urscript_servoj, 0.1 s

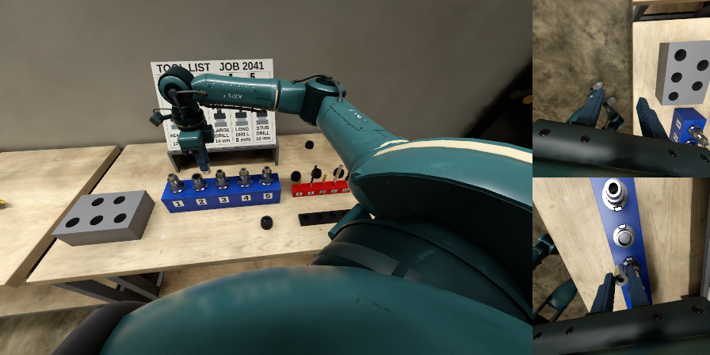R joints 87 36 -81 91 -92 97 -1, 500 -165 996, -1 0 -100, 83 -56 0, 21. L joints 94 50 -81 92 -87 102 -97, 493 266 1052, 0 0 -100, 64 -77 0, 50. Torso joints 405. Base. Head -40 46. Camera 91 -52 1334, 53 -45 -72, -64 -76 0
servoj([1.5172, 0.6278, -1.4191, 1.5844, -1.6085, 1.6969, -0.0224]) # right
rq_move(206) # right
servoj([1.6435, 0.8665, -1.4221, 1.6120, -1.5167, 1.7732, -1.6891]) # left
rq_move(139) # left
set_torso([0.405])
set_base([0.000, 0.000, 0.0000])
set_head([-0.7004, 0.7984])

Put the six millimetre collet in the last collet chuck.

servoj([1.5225, 0.5248, -1.4268, 1.4377, -1.6285, 1.6841, -0.0685]) # right
rq_move(255) # right
set_base([0.000, 0.000, 0.0003])
set_head([-0.6994, 0.7984])
